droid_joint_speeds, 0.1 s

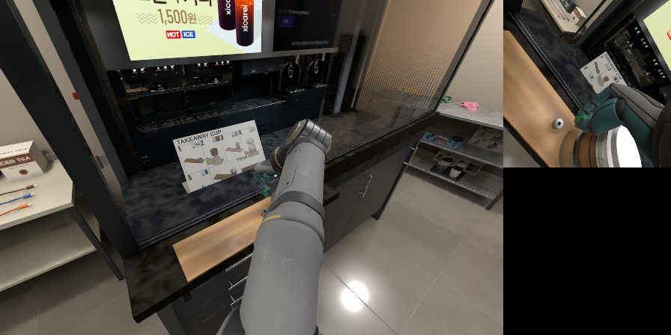R joints 66 -26 16 111 37 71 -64, 334 -147 297, 1 -9 -100, 99 13 0, 5, tips 12 27 105, 18 44 106, 3 46 105. Torso joints 541. Base. Camera 13 110 652, 69 -46 -56, -55 -83 0

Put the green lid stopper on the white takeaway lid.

[0.23, 0.34, 0.04, -0.90, -0.07, 0.54, 0.19, 1.00, 0.000, 0.000, 0.000, 0.000, 0.000, 0.000, 0.000, 0.000, 0.000, 0.003, 0.000, 0.000, 0.00]
